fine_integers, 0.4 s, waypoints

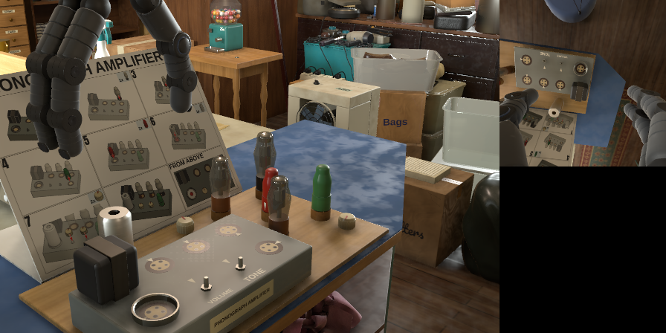R 676 165 294, 0 0 -100, 0 100 0, 136, tips 0 -80 177, 15 78 178, -15 78 178. Camera 244 540 458, 55 -75 -37, -80 -60 0
67599,16534,29394,1,-31402,38,13576,0,-8007,17690,1517,7818,17843,-1517,7819,17843

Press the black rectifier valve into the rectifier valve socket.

70361,8064,26850,238,-31408,-155,10953,0,-6974,17656,1517,6008,17794,-1517,6008,17794
